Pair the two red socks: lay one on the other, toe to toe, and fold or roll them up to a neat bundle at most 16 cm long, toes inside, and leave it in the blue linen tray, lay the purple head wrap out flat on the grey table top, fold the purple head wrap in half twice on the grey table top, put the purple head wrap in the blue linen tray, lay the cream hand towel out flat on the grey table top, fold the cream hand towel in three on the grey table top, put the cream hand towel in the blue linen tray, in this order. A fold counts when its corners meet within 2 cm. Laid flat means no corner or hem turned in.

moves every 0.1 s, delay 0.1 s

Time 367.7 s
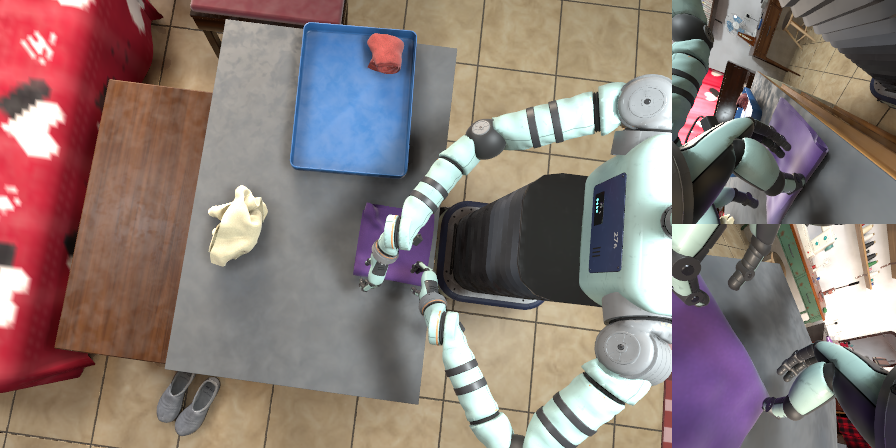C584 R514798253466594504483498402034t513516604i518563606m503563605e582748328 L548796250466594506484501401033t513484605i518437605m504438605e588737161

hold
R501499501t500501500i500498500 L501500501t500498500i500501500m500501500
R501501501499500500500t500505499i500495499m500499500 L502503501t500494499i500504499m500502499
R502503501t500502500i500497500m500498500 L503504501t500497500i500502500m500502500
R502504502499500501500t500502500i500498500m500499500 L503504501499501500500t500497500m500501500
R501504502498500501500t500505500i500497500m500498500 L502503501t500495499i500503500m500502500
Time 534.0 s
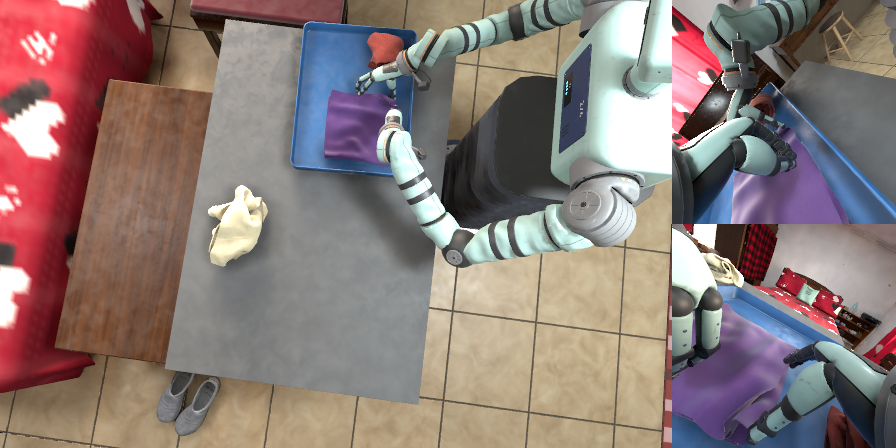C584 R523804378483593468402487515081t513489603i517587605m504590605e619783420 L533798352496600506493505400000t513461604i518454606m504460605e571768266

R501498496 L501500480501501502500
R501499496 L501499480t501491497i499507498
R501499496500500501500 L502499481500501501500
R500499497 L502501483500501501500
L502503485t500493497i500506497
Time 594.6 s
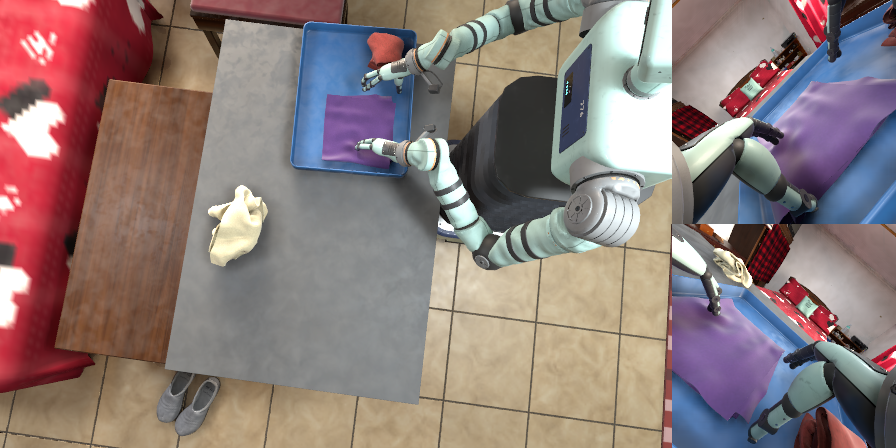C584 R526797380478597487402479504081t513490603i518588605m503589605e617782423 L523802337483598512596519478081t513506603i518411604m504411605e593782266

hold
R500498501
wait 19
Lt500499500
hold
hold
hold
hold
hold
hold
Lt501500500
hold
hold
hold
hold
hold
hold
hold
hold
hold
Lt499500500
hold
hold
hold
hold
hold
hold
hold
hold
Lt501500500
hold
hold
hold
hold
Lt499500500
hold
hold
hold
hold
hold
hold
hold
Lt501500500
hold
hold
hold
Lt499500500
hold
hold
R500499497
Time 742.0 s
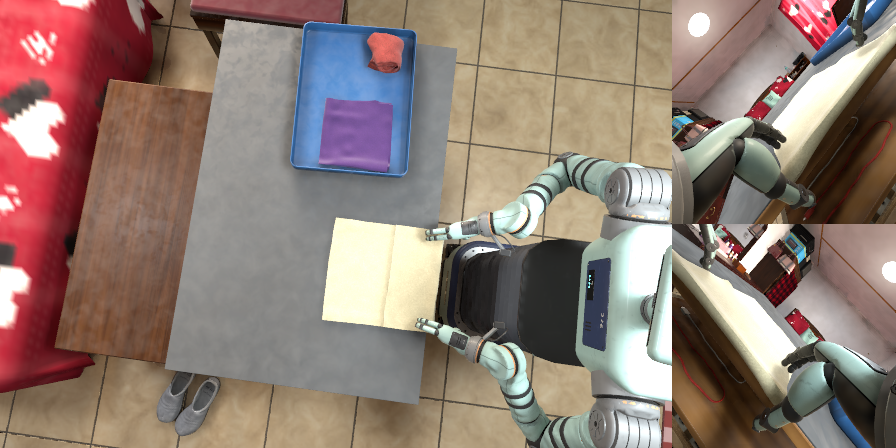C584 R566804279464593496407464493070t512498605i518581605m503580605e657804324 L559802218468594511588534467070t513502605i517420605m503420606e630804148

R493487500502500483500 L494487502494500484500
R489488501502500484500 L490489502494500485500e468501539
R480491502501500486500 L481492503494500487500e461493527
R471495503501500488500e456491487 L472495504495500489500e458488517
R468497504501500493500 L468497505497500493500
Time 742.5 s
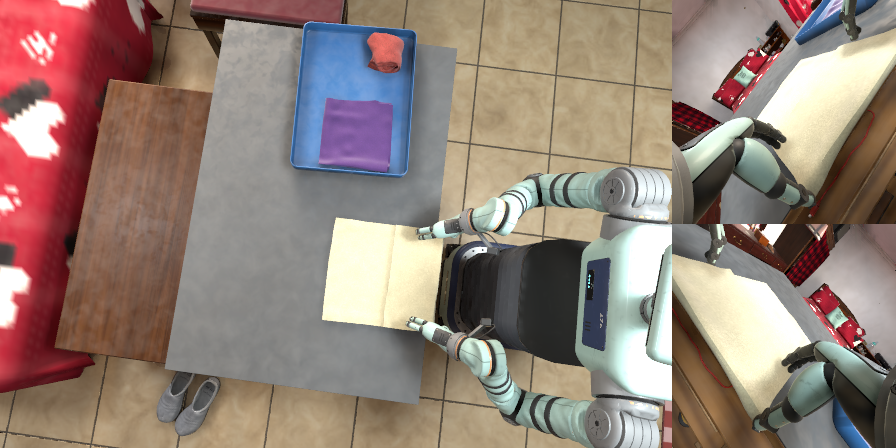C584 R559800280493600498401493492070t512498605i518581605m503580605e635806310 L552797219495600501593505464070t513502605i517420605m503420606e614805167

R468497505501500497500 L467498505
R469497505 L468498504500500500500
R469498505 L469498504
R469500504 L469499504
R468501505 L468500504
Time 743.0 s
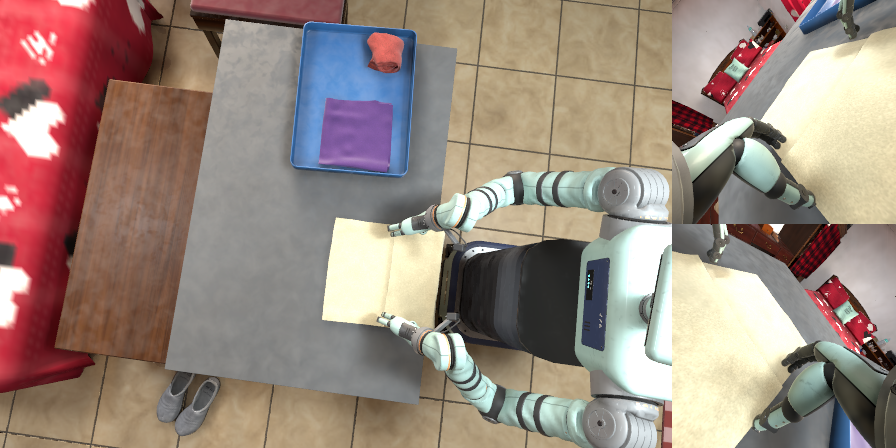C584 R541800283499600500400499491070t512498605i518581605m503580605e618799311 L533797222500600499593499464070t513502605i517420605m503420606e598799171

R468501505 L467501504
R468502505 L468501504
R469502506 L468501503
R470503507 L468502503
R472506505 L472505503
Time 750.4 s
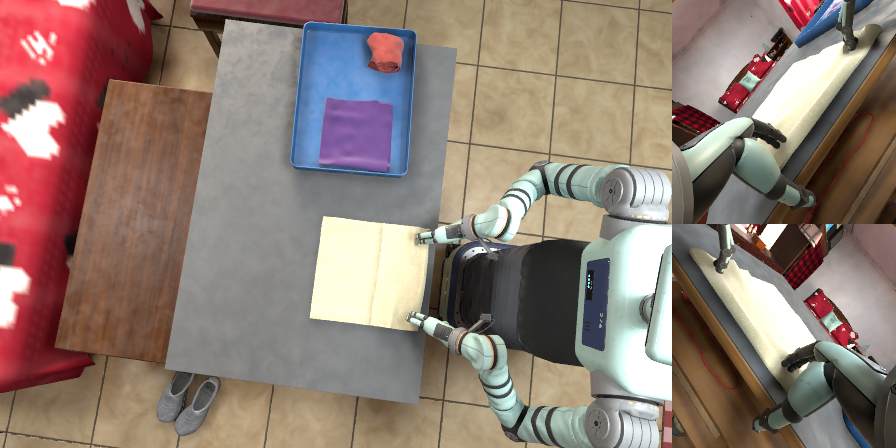C584 R562806278485599499402485492070t512498605i518580606m503581605e640805319 L554803221487599505593514465070t513502604i518420605m503419605e615804158

R497497501500500496500 L496498499498500497500m500500501
R493496502500500494500 L492498500498500494500
R490496502500500493500 L490496501497499493500
R488496502500500493500 L488496501497499493500
R488496502500500494500 L488496501497500494500
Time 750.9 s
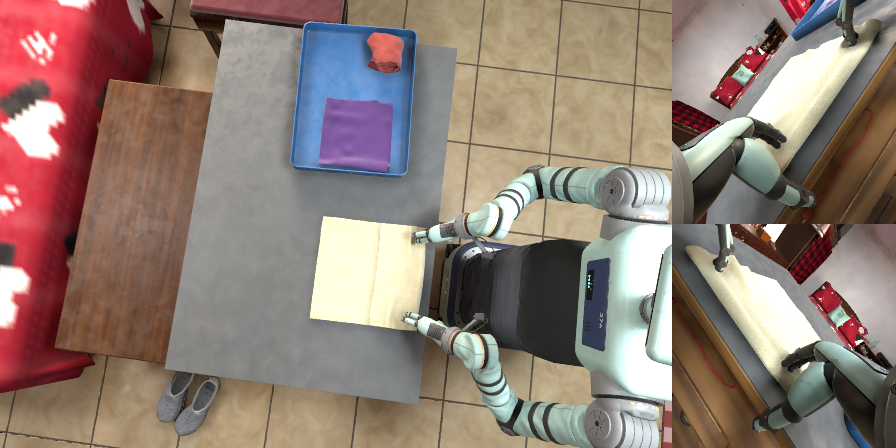C584 R559805278493600499401493492070t512498605i518580606m504581605e634804315 L551803221495600501594505465070t513502604i518420605m504419606e610804163

R490497501501500495500 L490496502498500496500
R493497500501500497500 L493497501499500497500
Lm500500499
L500498500
R501498500500500500500
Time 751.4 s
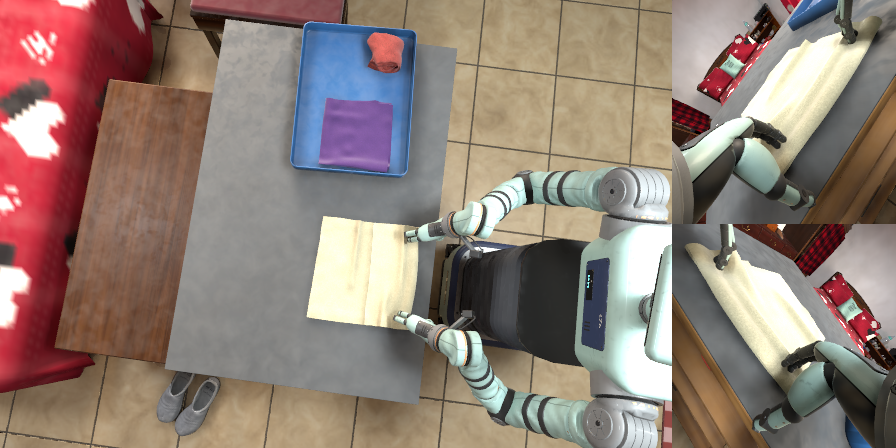C584 R554805279501600500400501492070t512498605i518580606m504581605e627803312 L546802222503600498594496465070t513502604i518420605m504420605e605802168

hold
hold
R501499500 L501499500m500500501
R503499500 L503499500
R505499499 L504499500
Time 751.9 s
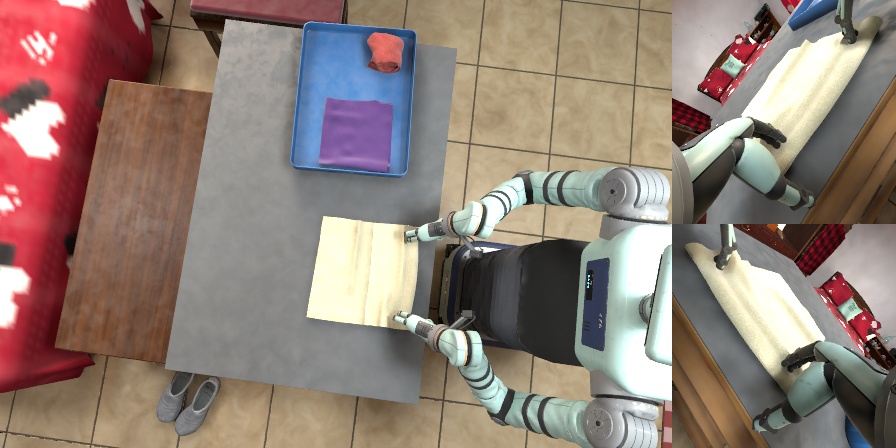C584 R554805279501600500400501492070t512498605i518580606m504581605e627803312 L546802222503600498594497465070t513502604i518420605m504420605e605802168

R506500499i500501500 L506500499
R507500499 L507500499
R508500499m500499500 L507500499
R509500498 L508500499
R508499499 L508499499
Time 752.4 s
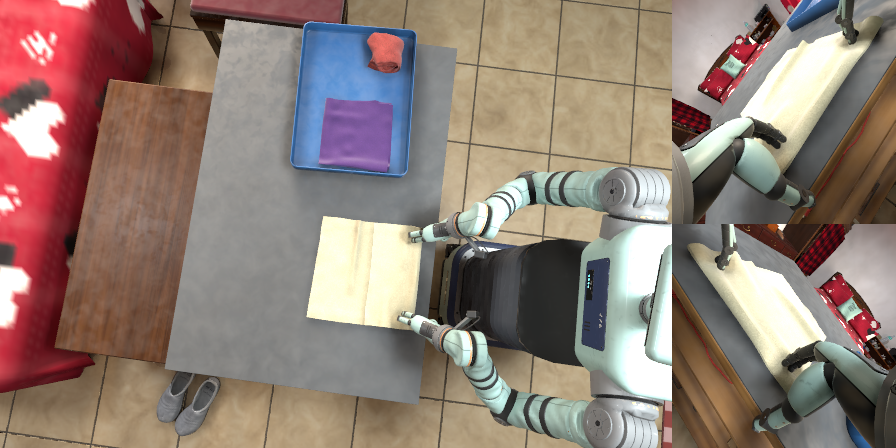C584 R558805278501600500400501492071t512498605i518581606m504581605e629804311 L549802221503600498594497465070t513502604i518420605m504419606e607803168

R508499499 L507499499m500500499
R508500499 L507500499
R508500499i500499499 L507500499
R508499499 L507499499
R507499499m500498501 L507499499
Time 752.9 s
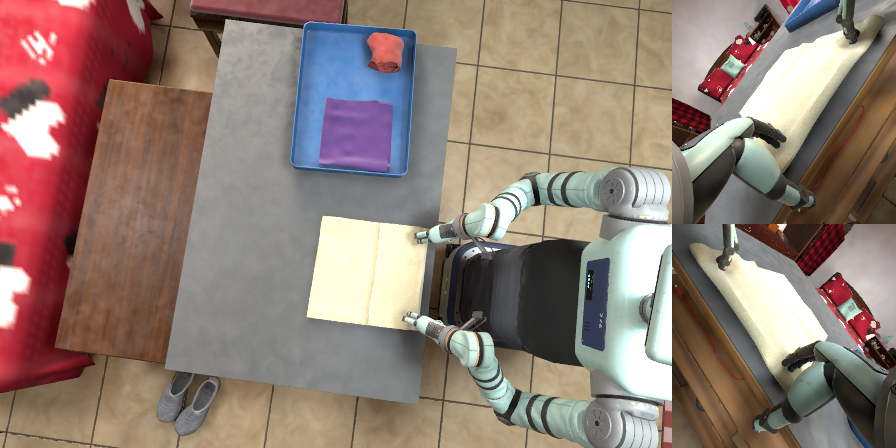C584 R562805278501600500400501492071t512498605i518581605m504581605e633805311 L553803221503600498594497465071t513502604i518419605m504419604e610804168

R506500499 L505499499m499501501
R504499499 L503500499
hold
Ri500500501
R501500500 L501499500m500502500
Rm500498500
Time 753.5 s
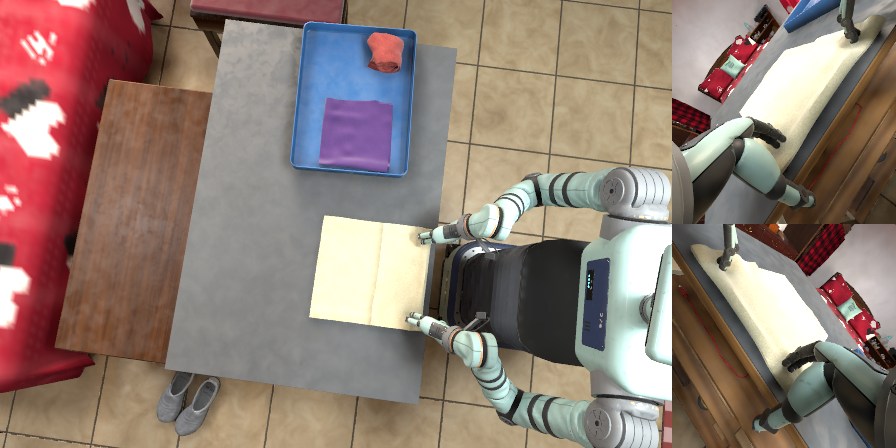C584 R564805278501600500400501492071t512498605i518581605m503581606e634806310 L554803221502600498594497465071t513502604i518419605m503418605e612805168

hold
Lm500502501
R501499500t500501500i500499500m500497500 Lt500497500i500503500m500504500
R501495500i501500500m500499500 L501494500t500496500m500502500
R500490500t500506501i500497501m500498500 L500489500t500498500i500502500
R494487502500504500500t500503500i500498500m500497500e486496497 L495487500500496500500t500497500i500502500m500501500e489496505
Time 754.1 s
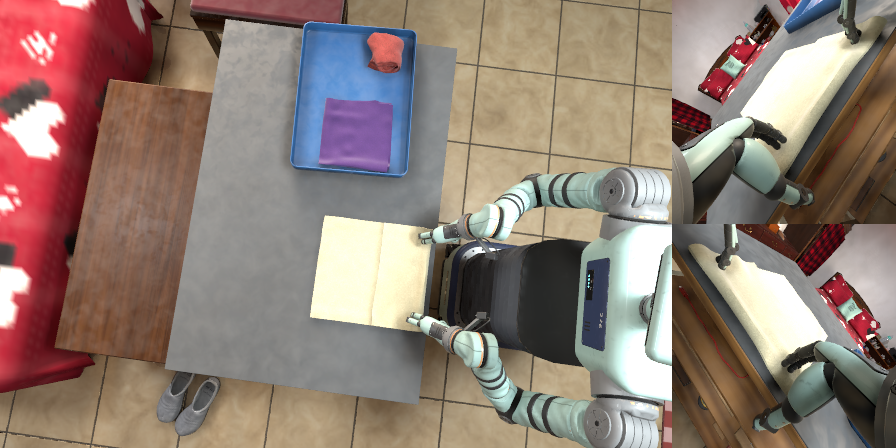C584 R564804278501600500400501492069t512499605i518580606m503580605e634806310 L554801221503600498594497465066t513499604i518422605m503421605e611805169

R487487503500508501500t500503500m500499500e481492504 L489487500500492501500t500499500i500501500e483492501
R483490504500510502500t500507500i500496500m500498500 L485490500500491502500t500499500m500501500
R481494505500510502500t500499500i500500499m500499500 L484494500501491502500t500501500
R481497504500506502500t500502500i500499500m500498500 L484497501501494502500
R482498503500502502500t500496500i500502500m500500499e486493509 L483498502500498502500
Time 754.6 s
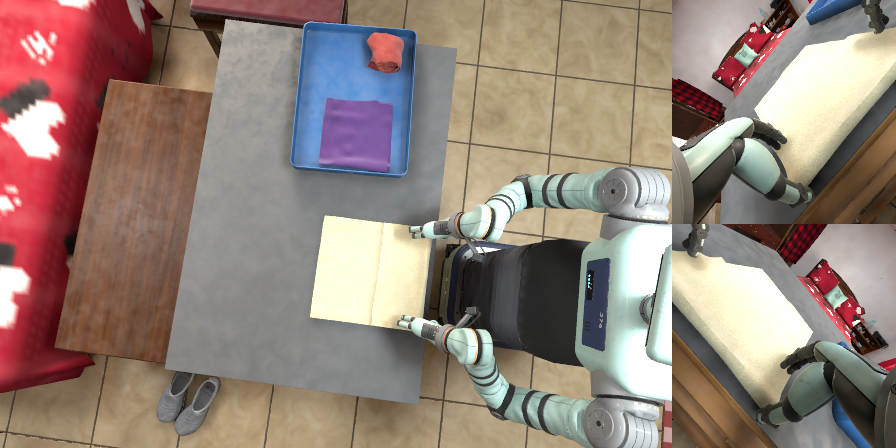C584 R555800280499600499400499507061t513504605i518576606m504578605e626803309 L547797221501600499598499479064t513499604i518423605m503422605e605802172

R487499503i500501500m500501500 L486499502
R492500502m500501500 L491500501500500501500
R497499500t500499499 L496499500
hold
hold
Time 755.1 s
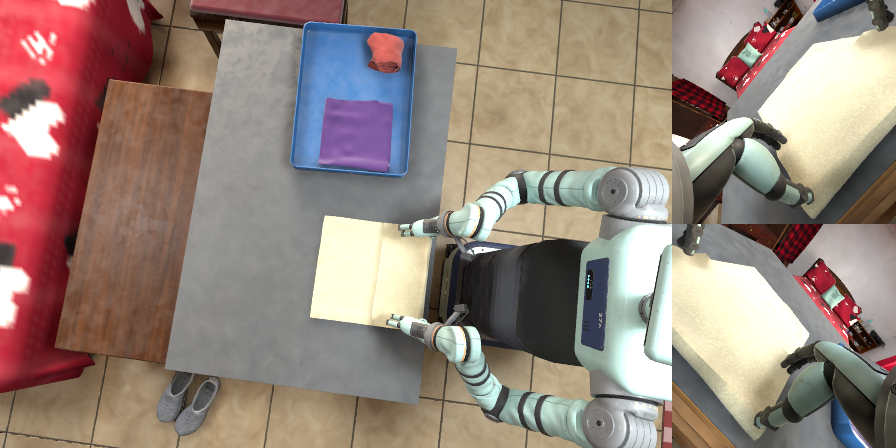C584 R549800281498600500400498507064t512501605i518577605m504578605e621801311 L541797221499600499598500479064t513499604i518423605m503422605e600800171

hold
R501501500 L501501500
R501503500501500501500 L502503500
R500504500 L502505500500500501500e500499490
R500506500500500501500 L501507500
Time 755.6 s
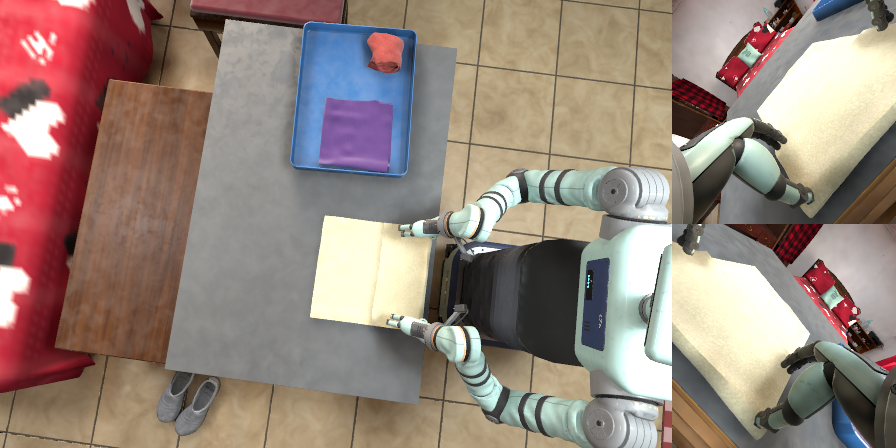C584 R549801281497600500400497507064t513501604i518577605m504578605e622801312 L541799221499600499598501479064t513499604i518423605m503422605e601800170

R500507500 L500507499501500501500
R500506500500500501500 L500506499
R500504500 L501504500
R500502500 L501502500
hold
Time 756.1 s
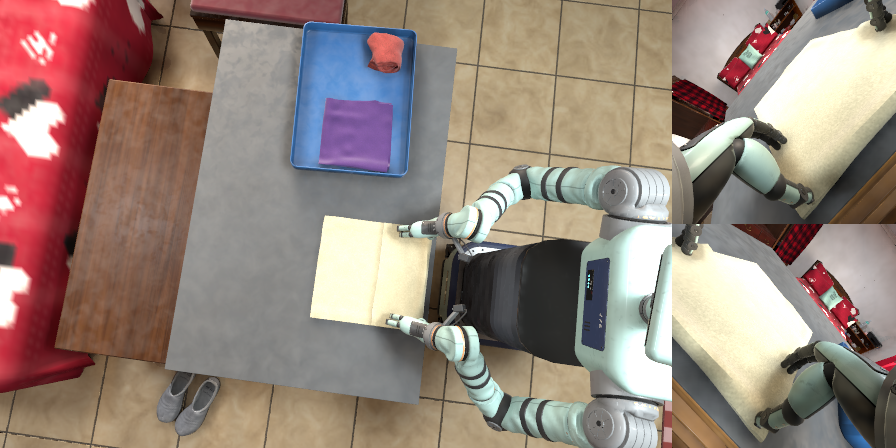C584 R549805281496600501400496507064t513501604i518577605m504578605e624801315 L541803221498600500598502479064t513499604i518422605m503422605e602800166

hold
hold
R501500500 L501499500m500501500
L501500500
hold
Rt500500501
R501500500 L501500500
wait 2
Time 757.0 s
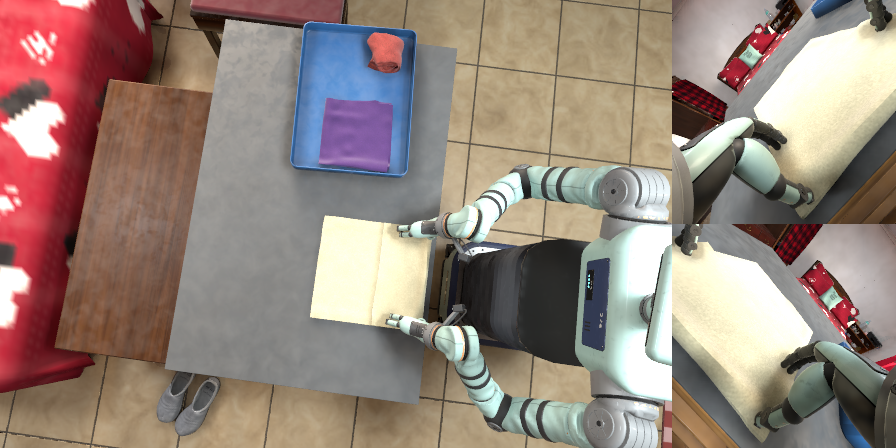C584 R549806281496600500400496507064t513501605i518577605m504578605e624801315 L541803221498600500598502479064t513499604i518422605m503422605e602800165

R500500500t500499500
Rt500503500i500497500m500498500 Lm501501501
Rt500508500i500494500m500496500
Rt500511500i500493500 Lt500502500i500497500m501499500
R499500500t500504501i500498501m500500501 L499500500t500509500i500491500m500492500
R497500500t500492500i500507501m500507500 L497500501t500512499i500489499m500489500
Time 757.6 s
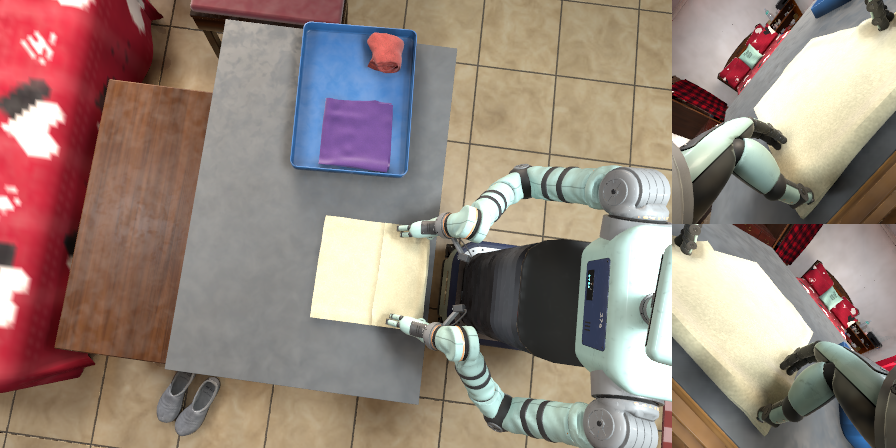C584 R548806281496600500400496507054t513508605i518573605m504575605e624801315 L541803221498600500598502479066t513500604i518421605m504422605e602800165

R496500501t500484499i500511500m500512500 L496500501t500511498i500490498m500488500
R496500501t500484498i500513499m500512500 L496500501t500505498i500495498m500490499
Rt500487497i500511497m500510499 Lt499500500i500499499
Rt500492497i500508497m500507499 L500500500t500498501i500502501
Rt500498499i500506498m500505499 Lm499498500
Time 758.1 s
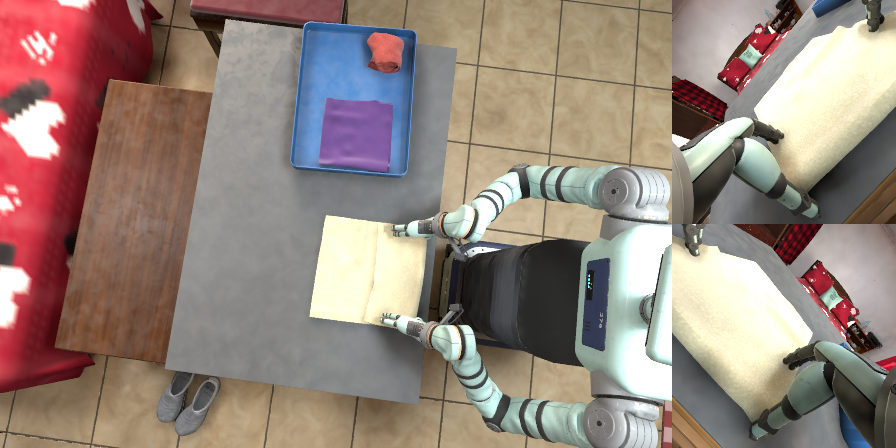C584 R547806281496600501400496507081t512491604i518587605m504588605e623800315 L539803222498600500598502479081t512511603i518412605m504409605e601799165

Rt500501501i500503499 Lm499499500
Ri500498501m500501500 Lm499500500
Rt500502501 Lt500499500i500502500m499501500
Ri500496502m500499501 Lm499502500
R501498500t500503501i500493501m500496501 L500498500t500495501i500504501m499503501
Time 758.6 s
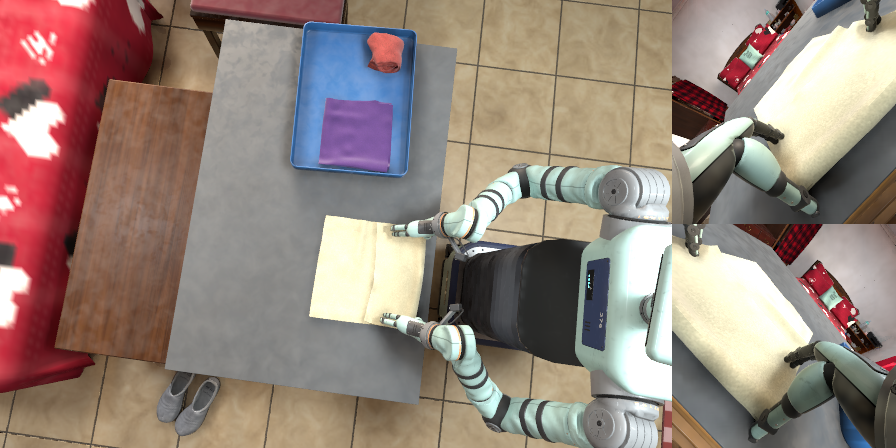C584 R547806281496600500400496507081t512491604i518589604m504590605e623800316 L539803222497600500598502479081t513508604i517413605m504410605e601799165

R501493500t500505501i500492501m500494501 L501494499t500494501i500507501m500506501
R502488500 L502489499500500500500i500506501
R507486500500496502500t500505500m500495500 L506486498500503502500m500504500
R513487500500492505500m500496500 L512486496501507504500m500504500
R519491501500491507500t500501500i500498500m499500500 L516489494502510506500m500504500
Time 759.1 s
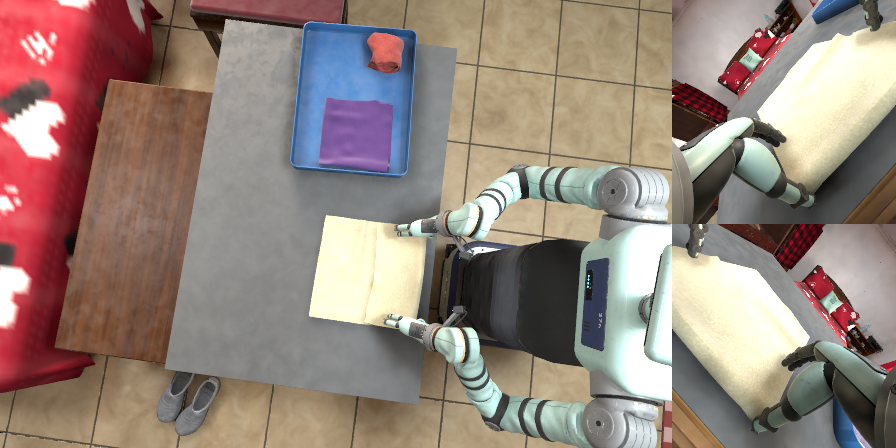C584 R548801281493600500400493503072t513497605i518581605m504584605e623800315 L541799221495600500597504476072t513502605i517419606m503416606e600799166

R522496501499491508500t500506501i500493501m500498500 L518494493503510508500t500498500i500501500m500499500
R521500500499494511500t500500499i500501500 L519499494504506511500t500493501i500505501m500501500
R519503499499497513500t500499500i500502500 L518502497505502513500t500499500i501500500
R516505498499499513500 L515505498505501513500t500496500i500502500m500503499
R512506498499500512500 L512507498504500511500t500493500i500504500m500504499
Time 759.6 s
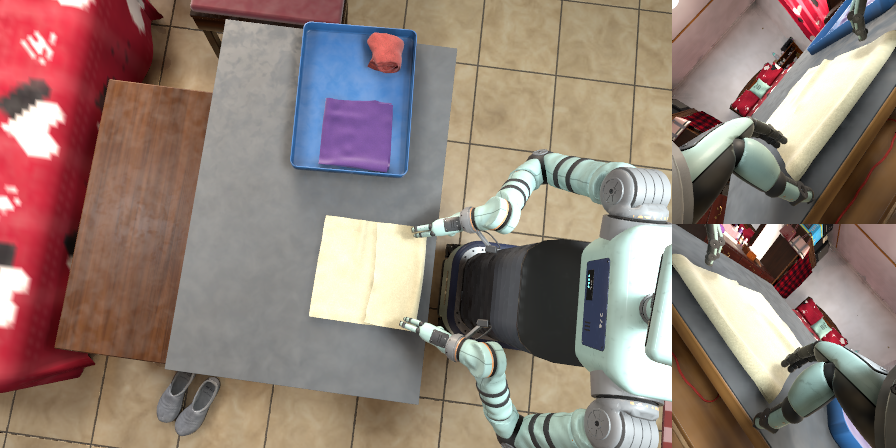C584 R558801281473596497404473492069t513499605i518580606m504581605e638801325 L550798219476597508591525466066t513499605i518422606m503418606e610801152

R507505499499500510500 L508506499503500508500t500503500i500498500m500501500
R504504500499500507500 L505504500503500506500t500505499i500497499
R503502500 Li500496499
hold
hold
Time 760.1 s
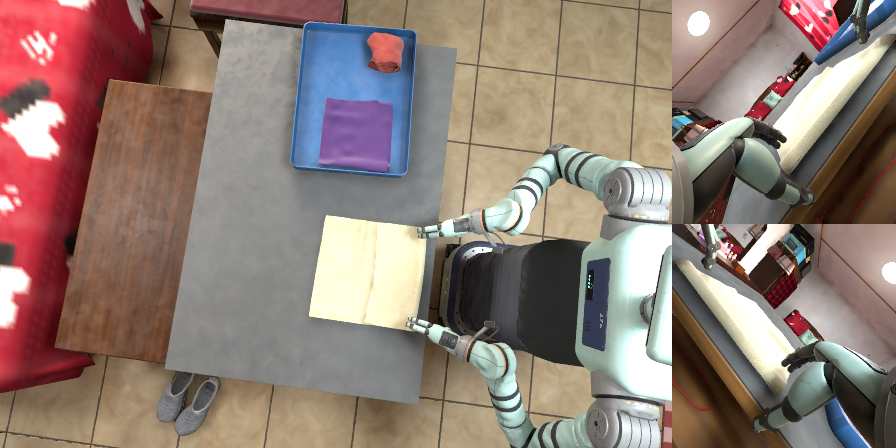C584 R560803281461592496408461493071t513498605i518580606m504581605e649801330 L552800219465593512587537467069t513501604i518420605m504420605e619800145

Lt500501500
L501499500
R501501499500500502500 L502501500501500502500
R502503499500500504500 L502504499501500504500
R503506499500500506500 L502507499502500506500
R502509499500500507500 L502509500503501507500
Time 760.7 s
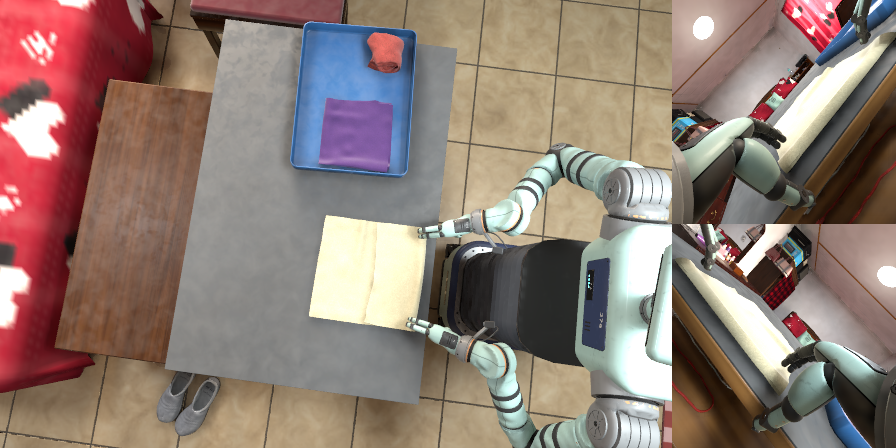C584 R560804281457590496410457493071t513498605i518580606m504581605e651801330 L552802218461591514585541468070t513502604i518420605m504420605e620800144

R500510500499500507500 L500510500502500507500
R498510500499500506500 L498510501502500506500
R497508500500499504500 L498508501e501497495
R497506500 L498506500
L498502500
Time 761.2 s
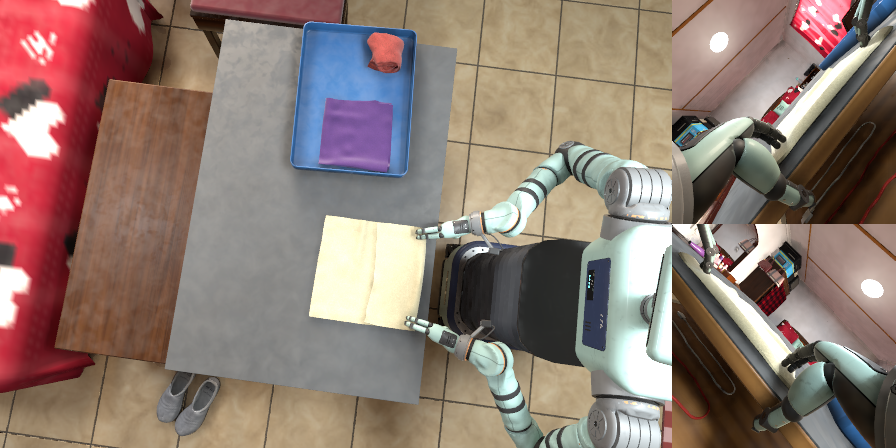C584 R559809281448586495415448493071t513498605i518580606m504581605e657800331 L552807219453587517581550469070t513502604i518420605m504420605e625799140

R500500500 L500500500
hold
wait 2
R502499499m500499500 L502499500
R505499499 L505500499
R507500499 L507500499i500500501
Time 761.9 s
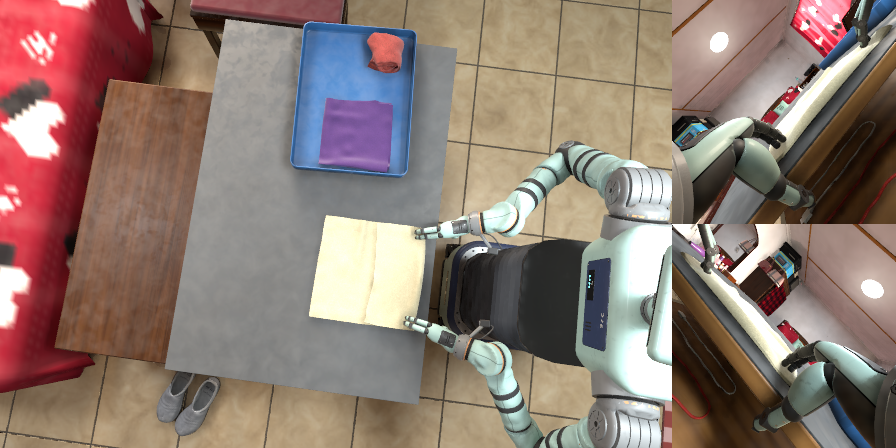C584 R559810281448586495415448493071t513498605i518581605m504581605e657800331 L551808219453587517581550469070t513502604i518419605m503419605e625799140

R508500499 L509499499
R509499499 L510499499
R509499499 L509500498i500502500
R509500499i500499500 L509500498i500503500
R509500498 L509500499m500502500
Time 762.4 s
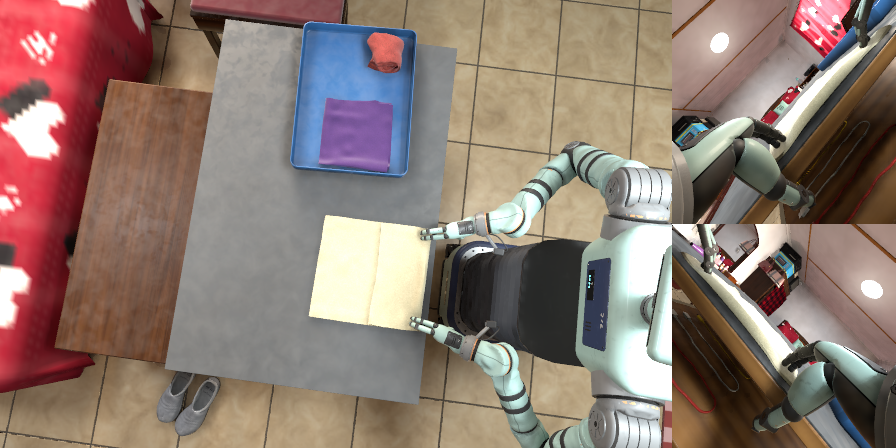C584 R563810280448586495415448493071t513498605i518581605m504581605e661800331 L556808218453586517581550469071t513502604i518418606m503418605e629799139

R509500498m499498500 L509499499
R508499499 L509499499
R508499499499501500500i500498500 L509500499i500503500
R509500499m500497500 L509500499m500503499
R509500499 L509499498
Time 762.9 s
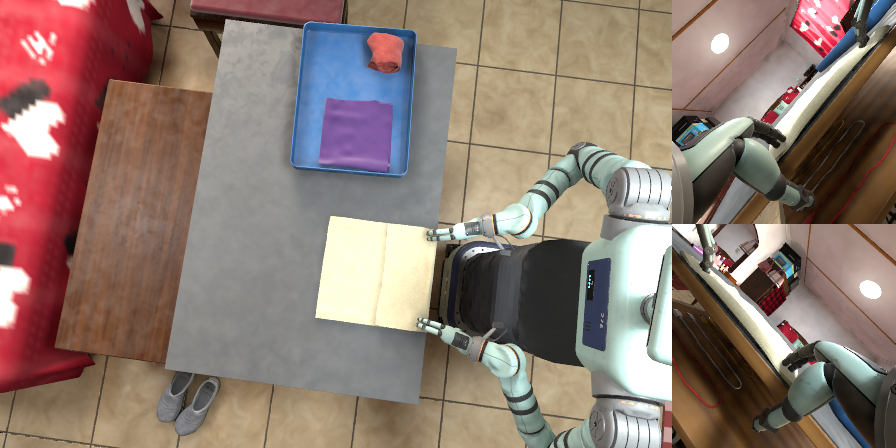C584 R567810279448585495415448493072t513498605i518581605m503582605e666800330 L560808218453586517581550469071t513502604i518419605m503418605e633799138

R508500499 L508500498m500503500
R506500499m500497500 L506500499
R504499499i500498501 L504500500
Rm500496500 Li500503501
hold
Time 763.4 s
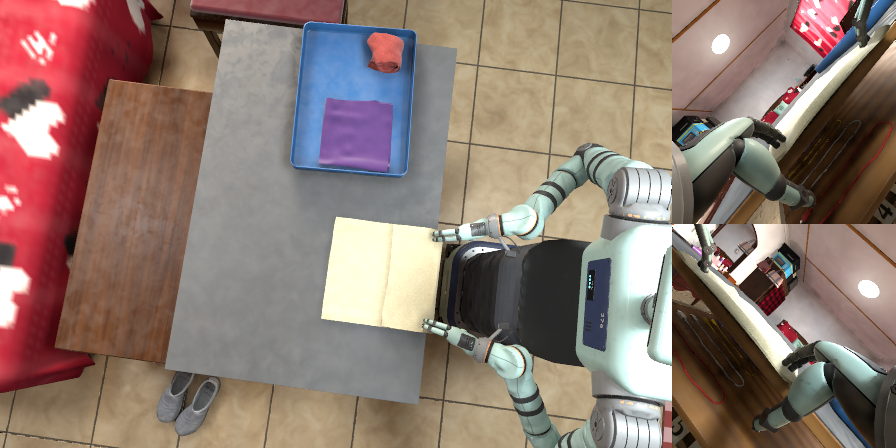C584 R571810279448585495415448494071t513498605i518581605m503581605e670800330 L564808217453586517581550469070t513502604i518419605m503419605e636799137

L501499500
Ri501498500 Lm500503501
L501500500500500500500
R499500500500499503500 L500499500501500503500
R498500500500499508500m501496500 L499499500503500507500
R497500500500500512500 L497500500505500512500
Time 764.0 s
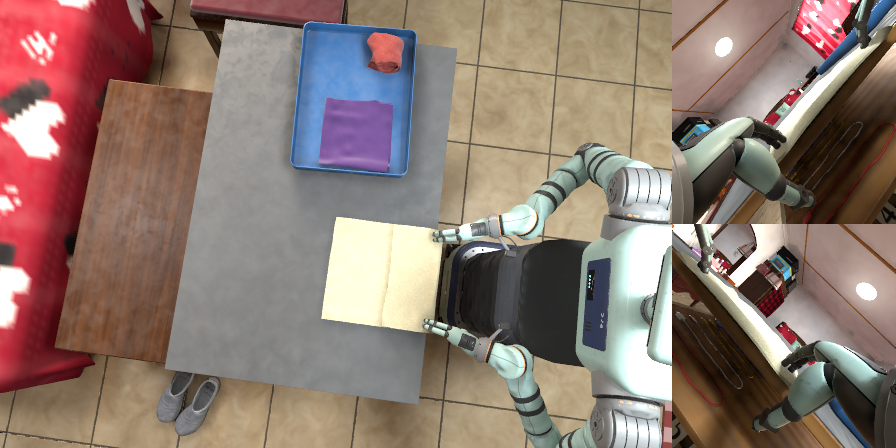C584 R570810279445583494417445493070t513498605i518579605m503579605e670799330 L563808217449584518579554470069t513502604i518420606m503421606e637799137

R495501500499501516500m500498501 L495500500506500515500
R495501500499500517500i500501500m500500501 L496501500506500516500i500499500m500499500e514500501
R496502500499500516500i499501500m500502501 L497503501506500515500i500498499m500498499
R498503500499500512500m500503500e515504478 L497503502504500512500
R499502500499499508500 L499502501503500508500m500498500
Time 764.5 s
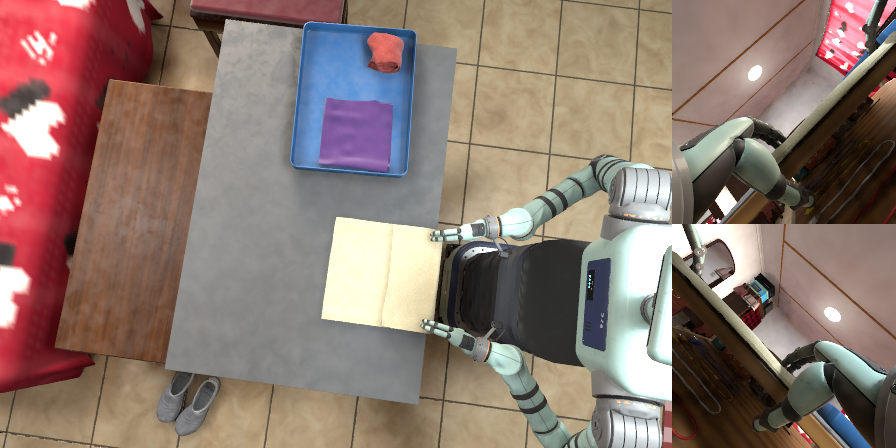C584 R567810279424565493435424495069t513498605i518580605m504578606e680801322 L561809218429566526562575477069t513502604i518421605m503421605e644799137

R500501500i500501500 Li500499500
R501500500500500501500 L500499500
hold
hold
R499496500t500501500i500498500m500498500 L500497500t500497500i500503500m500502500
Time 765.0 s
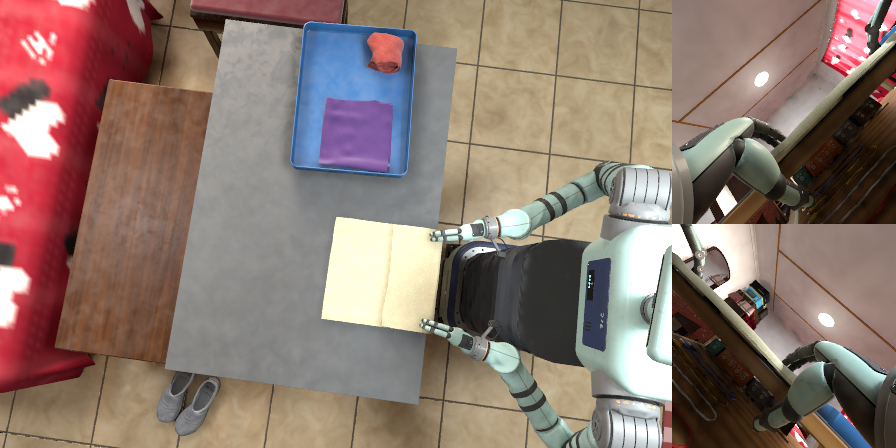C584 R567811279421561492439421495071t513498605i518581605m504580606e682801318 L560809218426562527558579478070t513502604i518420605m503419605e646800139

R498494500500500501500t500506500i500493500m500493500 L499495501500501501500t500491500i500508500m500507500
R496493500t500510500i500489500m500489500 L497493501t500487500i500512500m500512500
R495492499t500510500i500489500m500488500 L496492501t500488500i500512500m500512500
R496492499t500509500i500489500m500488500 L496493502t500488500i500512500m500512500
R496493500500501501500t500509500i500488500m500488500 L497493502t500489500i500512500m500512500
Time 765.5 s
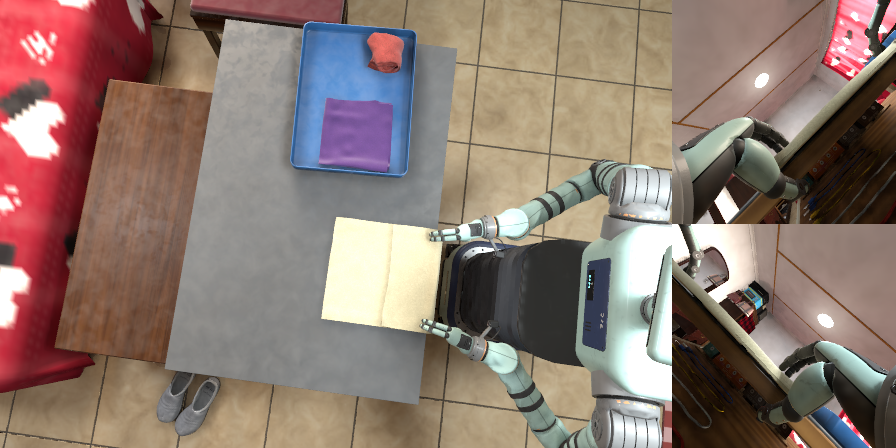C584 R564808279421560492440420495050t513507605i518569605m504569606e680802319 L558807218426561528557579478045t513490604i518432605m503431606e644800139

R497494500t500509500i500489500m500492500 L498494501t500490500i500505500m500511500
R498496500t500509500i500494500m500494500 L499496500t500498500i500505500m500506500
Rt500500499m500498499 Lt500497500i500503500m500504500
R500498500t500504499i500495499m500495499 Lt500499500i500502500
R501498500i500498500m500498500 Lt500494499i500504499m500503499
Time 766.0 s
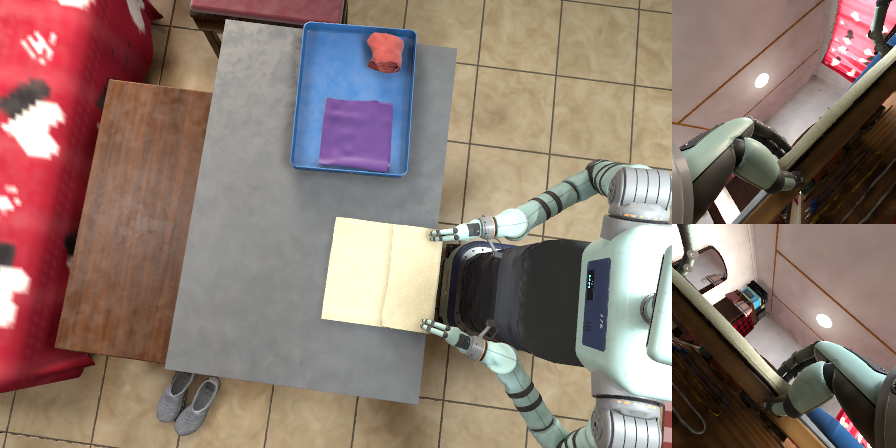C584 R563807279420560493440420496029t513516605i518558606m504558605e677802319 L557805219426561528557579478025t513481605i518442605m503443606e643800139

Rt500505500 Lt500500499i500501500m500501500
Rt500500501 Lt500496499i500503499m500502499
Rt500504499i500496499m500498499 Lt500494499i500505499m500503499
Rt501509498i500492498m500495499 Lt501492499
Li500504499m500503499
Rt500504499i500497499 Lt500498500i500502500m500502500
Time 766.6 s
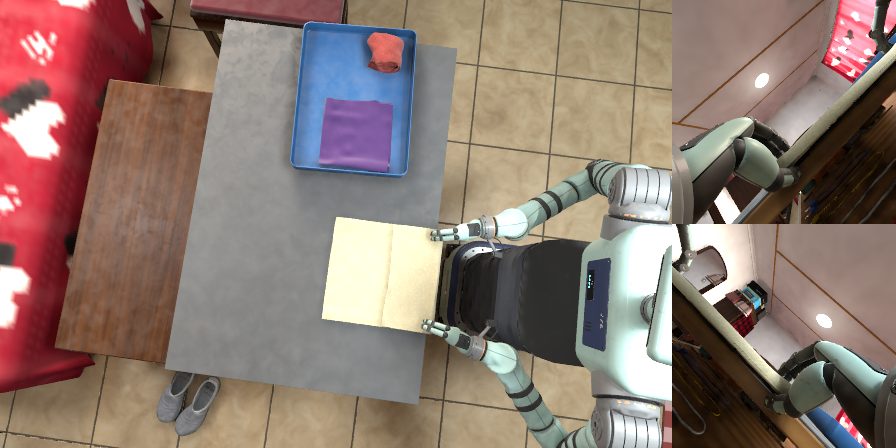C584 R563806279420560493440420496019t513522604i518553605m504554605e678802319 L557805219426561528557579478015t513474603i518447604m503446604e643800139

Ri500499500 Lt500501500i500500501m500501500
Rt500501500 Lt500501500
R499497500t499500501i500501501 L499498501
R498495500500499499500t499499501 L496496502499500499500t500501501
R497493500500499497500 L495493501499500498500m500500501
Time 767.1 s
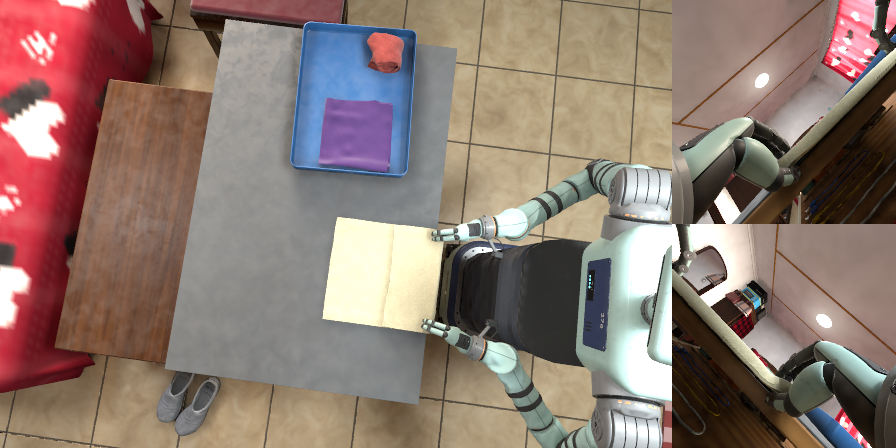C584 R563806279420560493440420496016t513523604i518551605m504552605e677802319 L557805219426562527557579478015t513475604i518447605m503448604e642800139

R497491501500500496500 L495491501499499496500t500499500
R497490501500500495500 L495490501498499496500
R497492500501500495500t500503499i500505500m500505500 L496491501498500496500t499497499i500496500m500496500
R500499500500500500500 L500499500500500500500t499495499
Lt498494499
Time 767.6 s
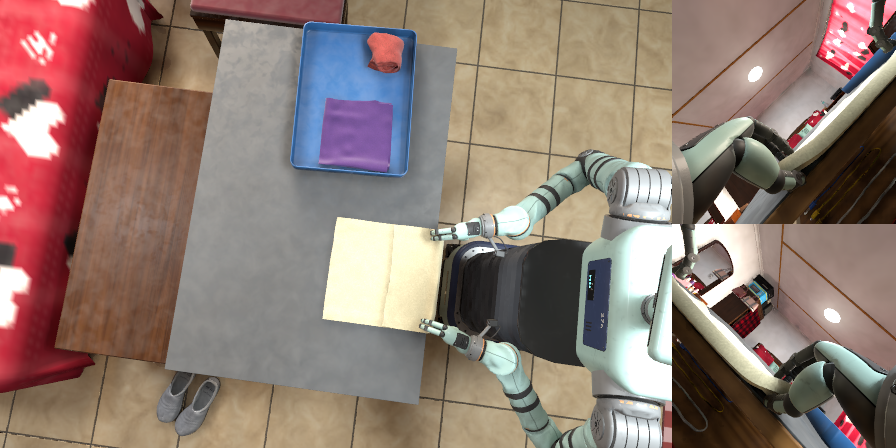C584 R562803279425566493434425495022t513519605i518553605m504554605e671802326 L556801219430567525563574476025t514483605i518446605m503446605e638800139

Rt499504500m500502501 Lt498493499
hold
Lt499493499
Rt499502499i500501500m500501500 Lt499494499i500499500m500499500
R503499500t499496499i500507500m500507499 L502498499t499500499i500493500m500493500
R507498500501500500500t499492499i500509500m500509500 L506497498500500499500t498504499i500491500m500491500
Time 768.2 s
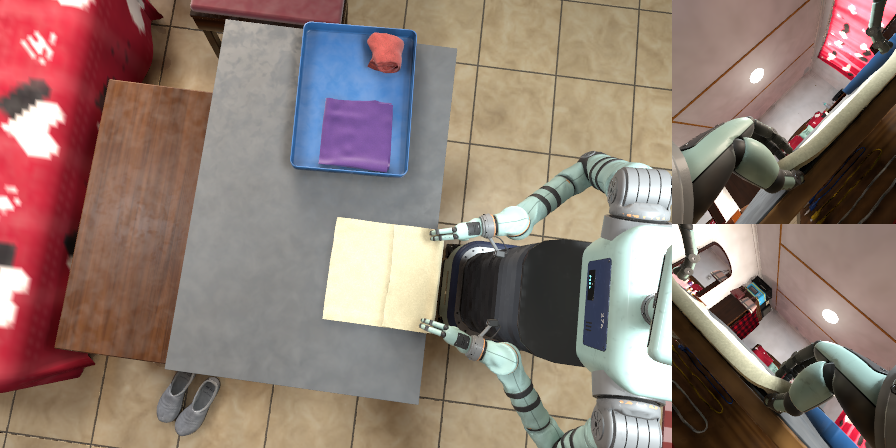C584 R562803279424565492435424496023t513522605i518557605m504557605e672802325 L556802219429566526562575477024t513480605i518443605m503443605e639801139

R510498500501500499500t500491500 L510497497t499506499
R512499499 L512497497t500507500
R512499498 L512499498
R511500498 L511501499
R508500499 L507500500
